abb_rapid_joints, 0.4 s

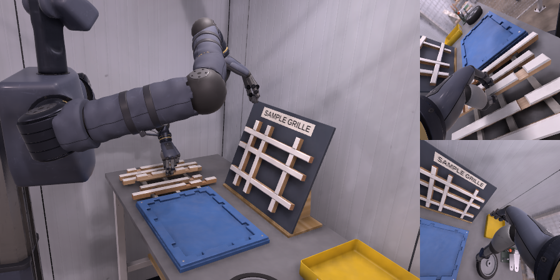R joints 105 14 -73 89 -111 100 -110, 554 11 492, 0 0 -100, 100 0 0, 96, tips 15 -12 123, 21 106 124, 4 106 125, -13 107 122, -28 104 102. L joints 8 59 -10 68 98 -81 -97, 413 490 47, 0 0 -100, -24 97 1, 17, tips 15 -31 124, 24 -63 125, 6 -63 125, -9 -40 58, -21 -40 52. Torso joints 847. Camera 209 -969 712, 25 91 -33, 97 -26 3
T_ROB_R: MoveAbsJ [105.4,14.0,-73.1,89.1,-111.4,100.4,-109.9], vmax, fine, tool0;
T_ROB_R: g_MoveTo 96.0;
T_ROB_R: Set_thumb [14.9,-12.0,123.1];
T_ROB_R: Set_index [21.1,105.6,124.2];
T_ROB_R: Set_middle [3.9,106.3,125.3];
T_ROB_R: Set_ring [-12.6,106.7,121.6];
T_ROB_R: Set_little [-28.2,104.3,102.2];
T_ROB_L: MoveAbsJ [8.3,58.9,-10.4,68.3,98.5,-80.8,-96.8], vmax, fine, tool0;
T_ROB_L: g_MoveTo 16.6;
T_ROB_L: Set_thumb [15.3,-31.4,123.8];
T_ROB_L: Set_index [23.7,-62.8,125.1];
T_ROB_L: Set_middle [6.3,-63.1,125.0];
T_ROB_L: Set_ring [-9.4,-40.0,58.0];
T_ROB_L: Set_little [-21.1,-40.0,52.1];
Set_torso [847.4];

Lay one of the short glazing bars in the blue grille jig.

T_ROB_L: MoveAbsJ [7.9,59.6,-9.8,69.3,99.0,-81.2,-95.9], vmax, fine, tool0;
T_ROB_L: g_MoveTo 1.8;
T_ROB_L: Set_thumb [17.3,-49.9,117.7];
T_ROB_L: Set_index [22.6,-53.8,122.1];
T_ROB_L: Set_middle [5.5,-53.5,120.8];
T_ROB_L: Set_ring [-10.0,-41.7,56.4];
T_ROB_L: Set_little [-21.3,-41.5,50.8];
